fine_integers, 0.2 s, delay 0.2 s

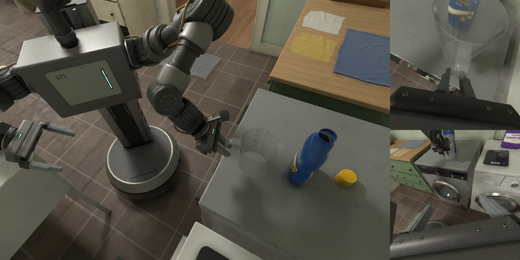R 428 -53 204, 23 79 -56, 97 -24 4, 110. L 524 422 101, 29 54 -79, 88 -48 0, 21. Camera 834 267 721, -56 10 -82, 28 96 -7
42794,-5312,20363,-18625,-14859,-10226,11000,52436,42192,10115,-23130,-13785,-7956,2150

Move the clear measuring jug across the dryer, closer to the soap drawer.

42803,-5327,20346,-18615,-14853,-10228,11000,56792,34812,9897,-22872,-13970,-8011,18
